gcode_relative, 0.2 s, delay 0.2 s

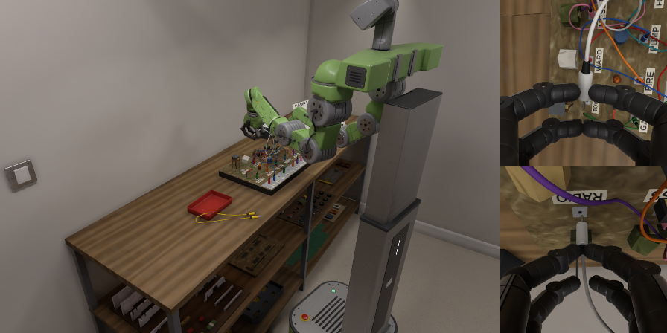R 716 -217 107, 64 11 -76, -18 98 0, 1, tips 18 -9 147, 18 8 147, -18 13 146, -18 -12 146. L 642 24 220, 26 -22 -94, -95 -20 -22, 6, tips 18 11 131, 18 -11 130, -18 -7 128, -18 6 128. Base. Camera -562 1172 921, 65 -61 -47, -69 -73 0

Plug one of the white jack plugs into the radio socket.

T1 G91 G1 X1.7 Y-1.0 Z-1.2 A0.2 B0.2 C0.0 S0.6
T2 G91 G1 X0.0 Y0.0 Z0.0 A0.0 B0.0 C0.0 S0.0
